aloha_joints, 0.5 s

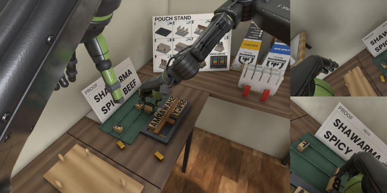R joints 104 41 -122 118 42 -60 94, 500 -145 77, 9 0 -100, 100 4 9, 14, tips 15 27 124, 15 66 125, 7 45 64, -10 42 56, -22 42 51. L joints 98 32 -56 111 72 -114 67, 448 116 352, 0 0 -100, -100 0 0, 96, tips 15 12 123, 21 -106 124, 4 -106 125, -13 -107 122, -28 -104 102. Torso joints 355. Base. Camera 240 256 514, 44 -63 -64, -85 -52 -7
[1.714, 0.556, -0.969, 1.930, 1.256, -1.996, 1.176, 1.00, 0.015, 0.012, 0.123, 0.021, -0.106, 0.124, 0.004, -0.106, 0.125, -0.013, -0.107, 0.122, -0.028, -0.104, 0.102, 1.823, 0.718, -2.127, 2.059, 0.733, -1.042, 1.645, 0.14, 0.015, 0.027, 0.124, 0.015, 0.066, 0.125, 0.007, 0.045, 0.064, -0.010, 0.042, 0.056, -0.022, 0.042, 0.051, 0.355, 0.000, 0.000, 0.000]

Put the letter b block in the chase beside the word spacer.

[1.711, 0.557, -0.971, 1.933, 1.253, -1.994, 1.177, 1.00, 0.015, 0.012, 0.123, 0.021, -0.106, 0.124, 0.004, -0.106, 0.125, -0.013, -0.107, 0.122, -0.028, -0.104, 0.102, 1.774, 0.664, -2.131, 2.328, 0.628, -1.308, 1.912, 0.00, 0.016, 0.043, 0.120, 0.017, 0.050, 0.121, 0.007, 0.045, 0.063, -0.010, 0.043, 0.056, -0.021, 0.042, 0.051, 0.356, 0.000, 0.000, 0.000]
